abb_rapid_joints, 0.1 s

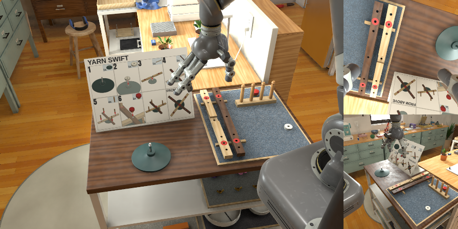R joints -2 18 12 109 -21 62 -90, 544 102 292, 0 0 -100, 1 100 0, 121, tips 0 -76 176, 30 125 157, 0 69 178, -30 125 157. Torso joints 855. Base. Camera -243 525 885, 73 -26 -64, -37 -93 -4
MoveAbsJ [-2.0,18.5,11.6,109.1,-21.3,62.0,-90.2], vmax, fine, tool0;
g_MoveTo 121.0;
Set_thumb [0.0,-75.6,176.1];
Set_index [30.3,124.7,156.9];
Set_middle [0.0,68.8,177.9];
Set_ring [-30.3,124.7,156.9];
Set_torso [855.0];
Set_base [0.0,0.0,0.0];

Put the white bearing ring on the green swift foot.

MoveAbsJ [2.6,19.1,10.1,113.8,-19.3,55.6,-93.5], vmax, fine, tool0;
g_MoveTo 103.7;
Set_thumb [0.0,-68.6,176.1];
Set_index [30.3,124.3,156.4];
Set_middle [0.0,56.8,177.9];
Set_ring [-30.3,124.3,156.4];
